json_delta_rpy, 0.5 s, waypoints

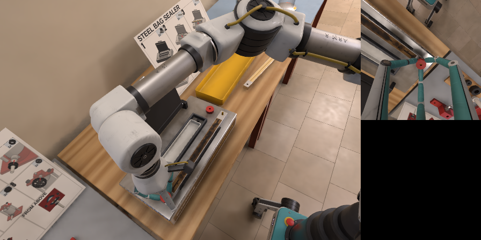R 505 206 963, -1 0 -100, -5 100 0, 24, tips 0 -18 198, 16 9 199, -17 9 199. Base. Camera 322 304 1532, 38 -48 -79, -87 -47 -13

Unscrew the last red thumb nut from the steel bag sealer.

{"arm": {"position": {"x": 0.0, "y": 0.2, "z": 0.2}, "rotation": {"roll": -0.1, "pitch": -0.3, "yaw": 44.2}, "grip": 0.05, "thumb": {"thumb_x": 0.0, "thumb_y": 11.1, "thumb_z": -3.2}, "index": {"index_x": -16.8, "index_y": -9.2, "index_z": -5.7}, "middle": {"middle_x": 17.7, "middle_y": -8.4, "middle_z": -5.9}}, "base": {"forward": 0.1, "left": 0.1, "turn_left": 0.0}}
